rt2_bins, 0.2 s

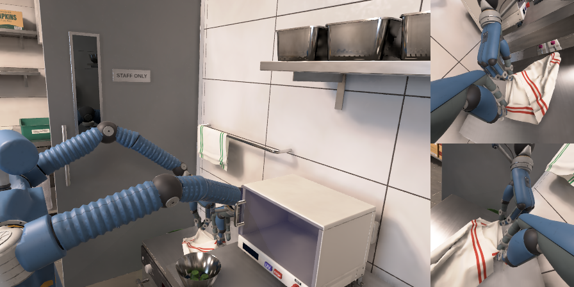R 854 -83 64, 0 -1 -100, 26 97 -1, 0, tips 27 69 198, 37 91 200, 7 83 201, -22 80 194. L 842 82 68, 0 0 -100, -57 82 0, 0, tips 28 -73 196, 37 -97 199, 7 -80 199, -22 -83 193. Camera 90 -1157 859, 54 81 -23, 84 -54 4

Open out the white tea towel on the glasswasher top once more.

0 128 129 141 128 128 128 255 128 128 128 128 128 128 128 128 128 128 128 128 128 128 142 128 128 128 255 128 128 128 128 128 128 128 128 128 128 128 128
